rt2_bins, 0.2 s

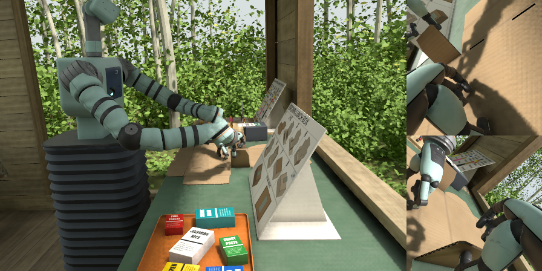R 590 -140 68, 21 39 -90, 43 79 44, 25, tips 13 13 90, 13 66 91, 5 36 62. L 520 -16 0, 0 1 -100, -42 91 1, 26, tips 12 -12 90, 13 -66 90, 5 -36 62. Base. Camera 555 -1359 434, -8 97 -24, 100 7 -6

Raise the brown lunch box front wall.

0 130 146 128 127 129 129 175 128 128 128 128 128 128 128 128 128 128 128 126 128 128 128 170 128 128 128 128 128 128 128 128 128 128 128 128
